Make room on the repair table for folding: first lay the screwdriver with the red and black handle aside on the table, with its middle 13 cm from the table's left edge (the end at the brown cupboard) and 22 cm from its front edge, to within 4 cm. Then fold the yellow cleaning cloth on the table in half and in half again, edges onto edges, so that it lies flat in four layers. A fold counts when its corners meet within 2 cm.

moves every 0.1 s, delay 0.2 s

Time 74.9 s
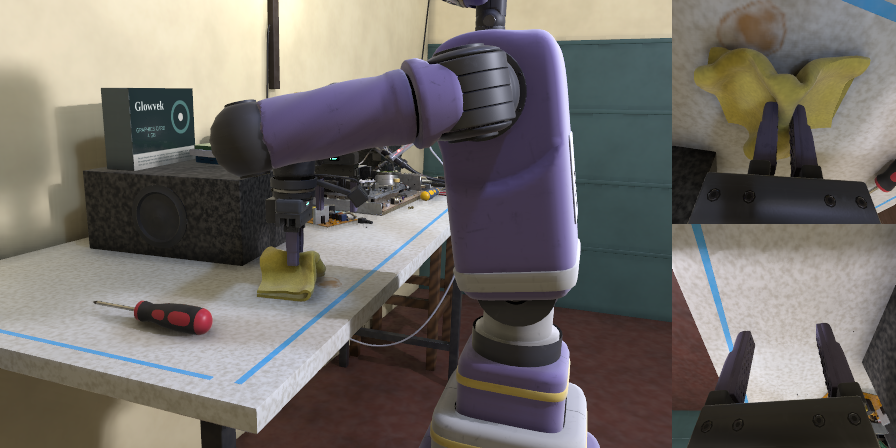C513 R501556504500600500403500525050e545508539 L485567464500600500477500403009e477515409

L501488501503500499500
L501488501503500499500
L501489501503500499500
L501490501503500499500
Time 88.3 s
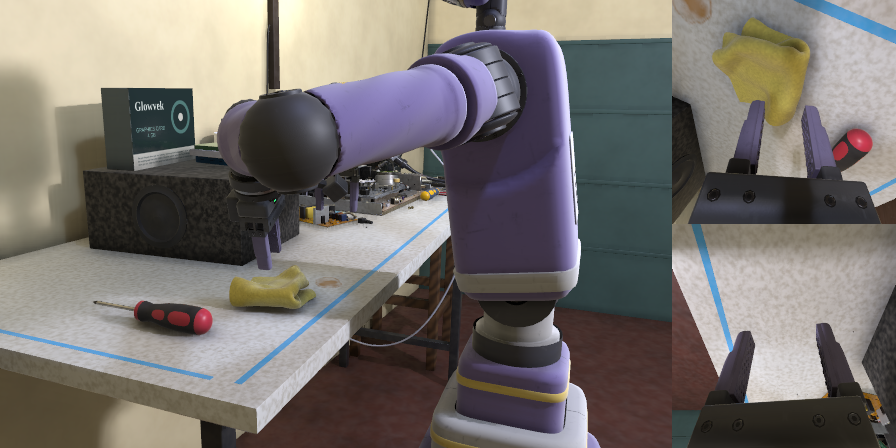C513 R501555504500600500403500525050e545508538 L479558438506596527478528407030e490513371

L503495506491500502500
L503496506492500502500
L503497505493500502500
L502497504494500502500
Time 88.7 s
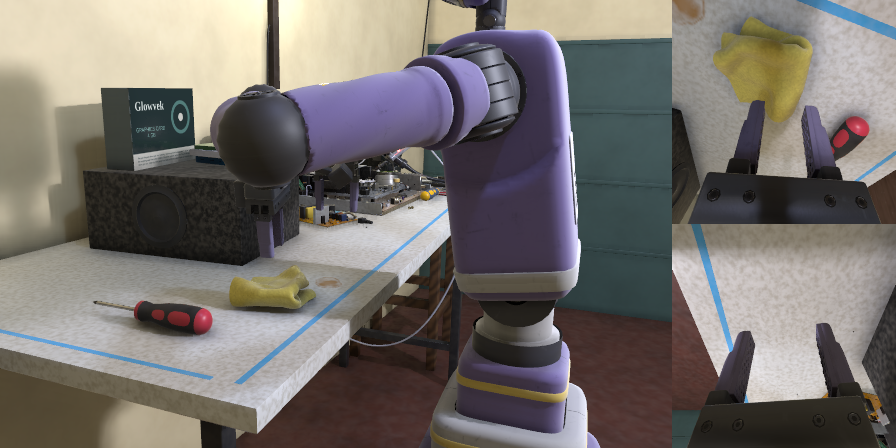C513 R501555504500600500403500525050e545508538 L479556440502599513477513404030e485514379

L501497504494500501500
L502498504495500501500
L502499503496500501500
L502499502497500501500
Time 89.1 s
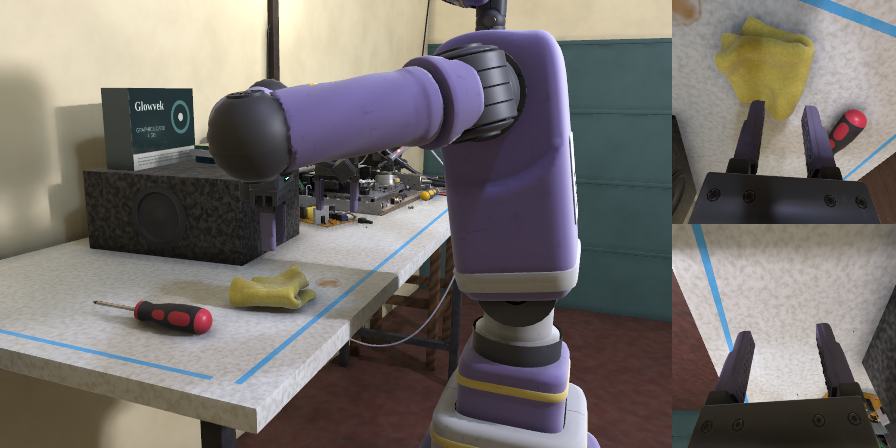C513 R501555504500600500403500525050e545508539 L480555442500600504477504403030e482513385

L502498501498501501500
hold
L501499500500500500500
hold
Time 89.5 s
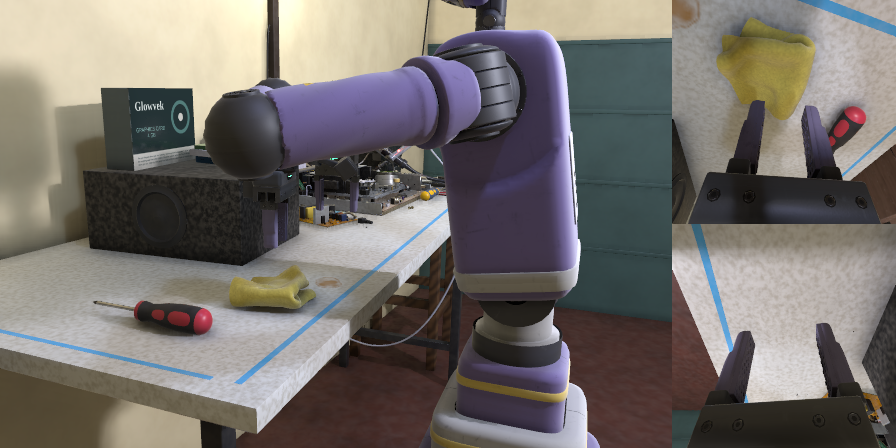C513 R501555504500600500403500525050e545508538 L480555443499600501476500403030e481513387

hold
R501499500500501499500 L500500500500502500500
R501499500500502499500 L500500500500504500500
R501500499500503499500 L499499499500505500500
R501500499500503498503 L499499499500505500504
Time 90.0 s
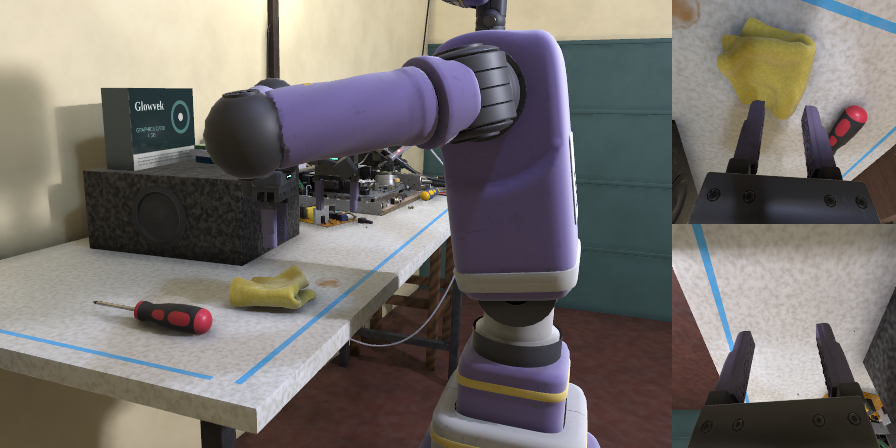C513 R501555504501600500404501527050e545508538 L480555443499600501474500404030e481513387

R501499499499503498500 L499499499500505500500
R501499499499504499500 L499500499500505500500
R501500499499504499496 L498499499500505500500
R501500498499504498495 L498499499500506500500
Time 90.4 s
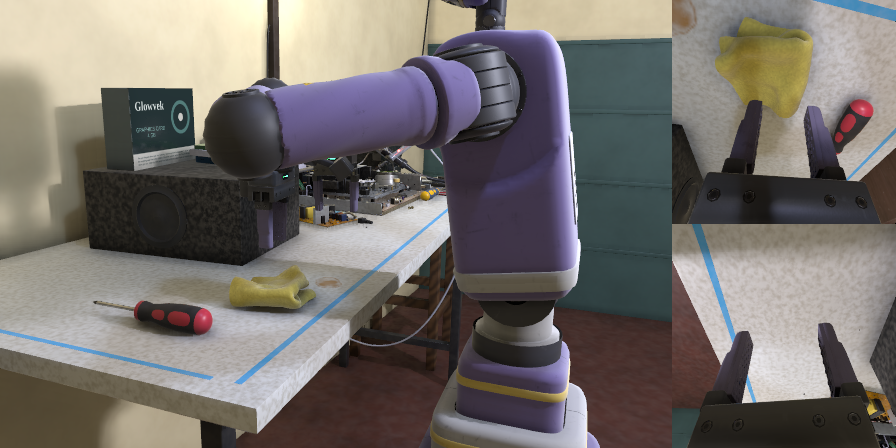C513 R501555504503600499405504532053e544508538 L479555443500600501466501406034e481513387

R501500498499504498500 L499499500500506500500
R501500498500504498500 L499499500500506500500
R501499499499504498500 L498500500500507500500
R501499499499505498500 L498500499500508501500
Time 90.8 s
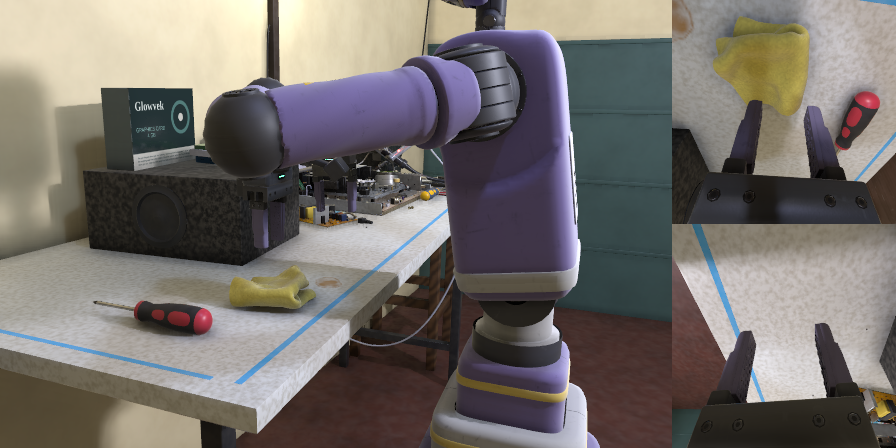C513 R501556503506600497408507538048e543508538 L478555443500600501458501409034e481513387

R501500498499505497500 L498499499500508501500
R501500498499506497503 L498499500500509500504
R501500498498506497500 L498499501500509500500
R501500497498506497500 L498499501500510500500
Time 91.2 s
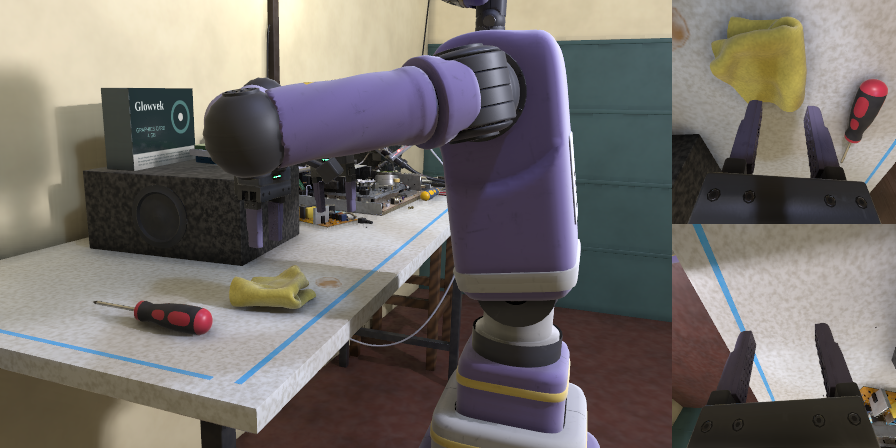C513 R501556503510599495411511545048e542508537 L476555443500600501446500416034e481513387

R501500497498506497497 L497499500500510500500
R501500497498507497500 L496500500500511500500
R501500497498507497500 L496500500500512500500
R501500497498508497496 L497499500500512500500
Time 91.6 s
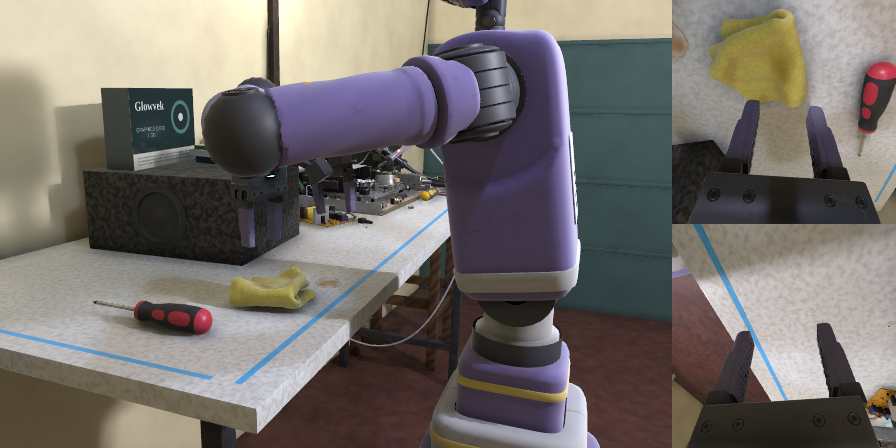C513 R501556502514598491417517553049e541509537 L474555443500600501434501425038e480513388

R501500496497508496500 L497499501500513501504
R500500496497508496500 L497500501500513501500
R500500496497508497500 L496500501500514500500
R500500496497508497500 L496500501500514500500
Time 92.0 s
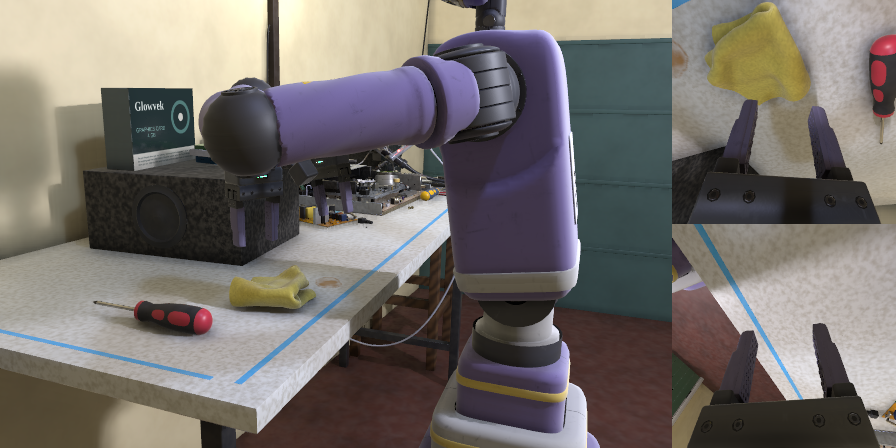C513 R501556500519597485425524562045e540510536 L472555444500600501420500440042e480513388

R500501495496509496500 L496500501500515500500
R500501495496509496503 L495500501500516500500
R499501495496509496500 L496500501500516501505
R499501494495509496495 L496500501500516501503e498496504
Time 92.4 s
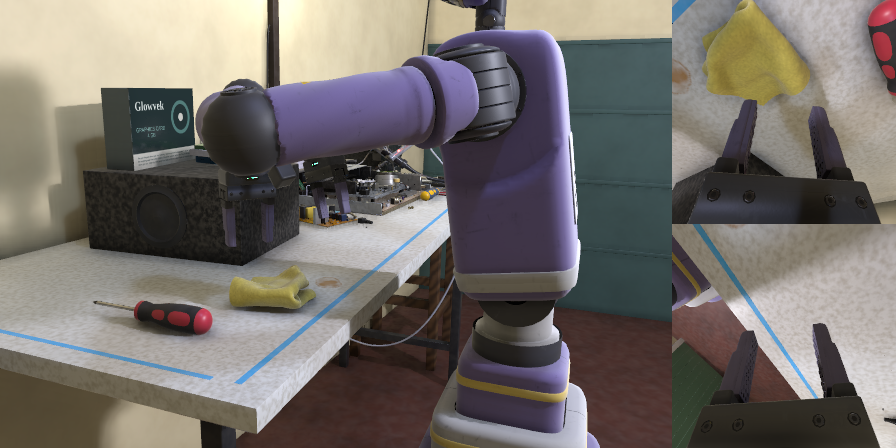C513 R500557498522595477435532569047e540511536 L470555444501600500408501460042e480513389

R499501493495509496500 L496500502500517500500
R499501493495509496500 L496499502500517500505
R499501493494509497500 L496499501500517500500
R499501494494509497500 L496500501500518500507
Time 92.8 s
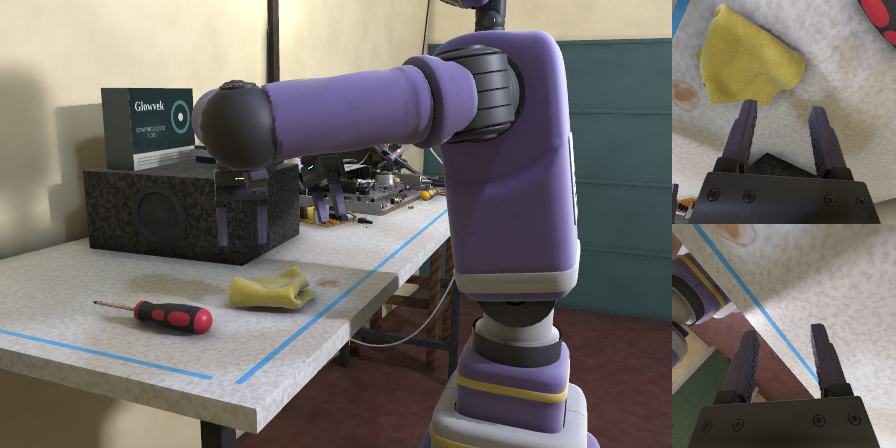C513 R499558496524591467448541575042e539513535 L467555445500600500401500484042e479512391

R500501493494509496500 L496500502500518501500
R499500493494509496497 L496500502500518501500
R499501493494508497507 L496500502500518500500
R499501493494508497500e499502499 L496501502500518500503
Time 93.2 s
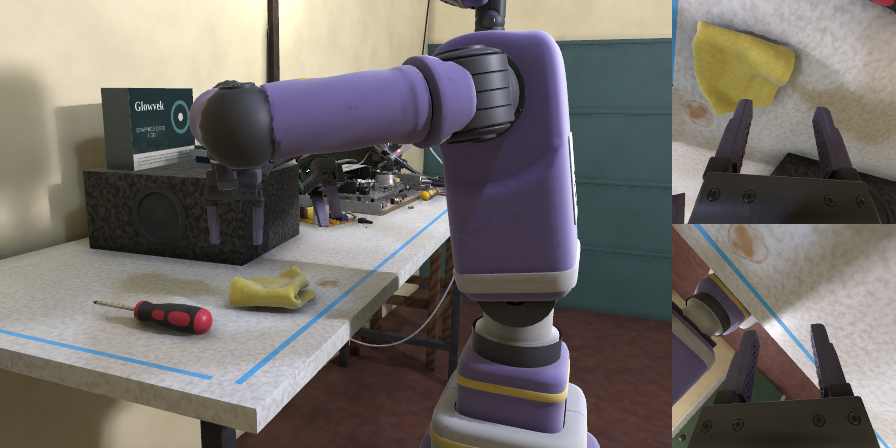C513 R498558493524586455461551577042e539515535 L465556446500600500401500512049e479512392

R498501493493508498500 L497501502500518500500
R498501493493508498500 L497501502500518500500
R498502492493508498500 L497501503501518500500
R498502491493508498500 L497502503501518500500
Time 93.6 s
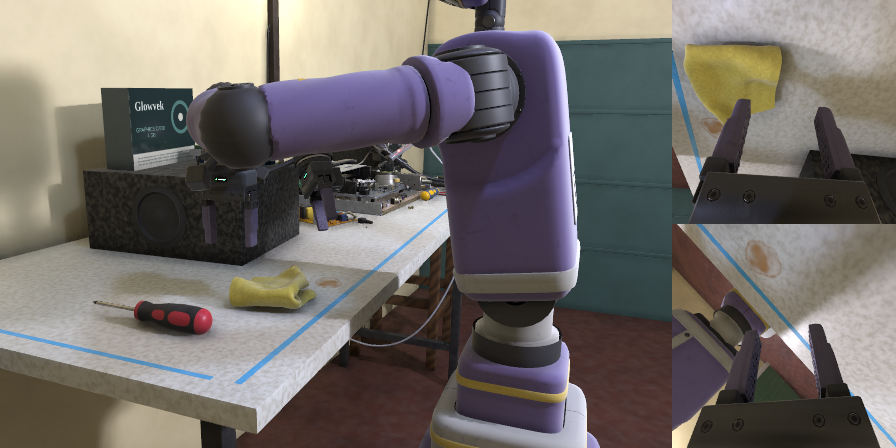C513 R497559490521580444472560575039e540516535 L463556447501600500408501539052e478512394

R498502490492508498503 L497502503500517501500
R498502491492508498497 L497503503500517501504
R497502492493508499500 L498503503500517500500
R497502491493507499500 L498503503500517500505
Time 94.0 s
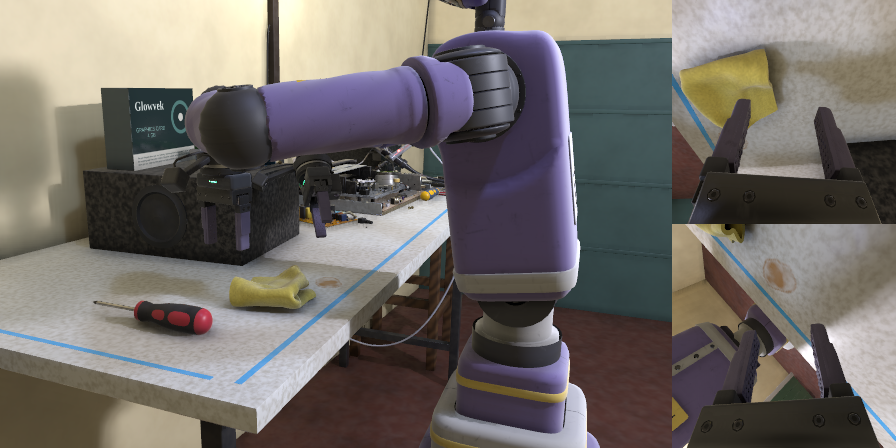C513 R496560486516572433484569571042e541519535 L461558449500600500422500562052e478512395

R498502491492507499500 L498504503500516500500
R497502491492508499500 L499504504501515500500
R497502491493507500500 L499503504501515501500
R497501491493507500500 L499504504500515501500
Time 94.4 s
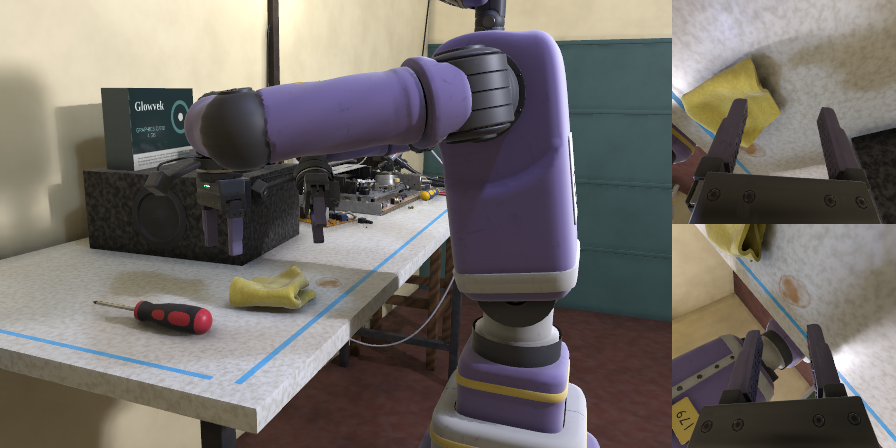C513 R494562482509564424493577564036e543523535 L460560451501600500440500580057e478513397

R497502491493507500500 L499505504500514500500
R497503491493506500503 L499504504500513500503e499499508
R498502491493506500500 L500504504500513500500e499498507
R498502492494506500500 L500504503500513500504
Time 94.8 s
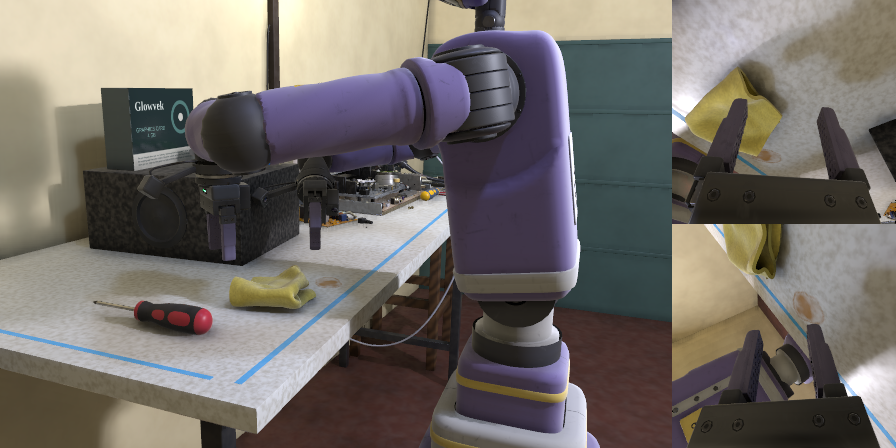C513 R492563479501555417499583555036e544526534 L459562453501600500459500591057e477513400

R498502492494506501495 L500503503501512500500
R498502492494505501500 L500503503500511500500
R498501493494505500500 L500503503500510501500
R498501493494505500500 L500503503500510501500
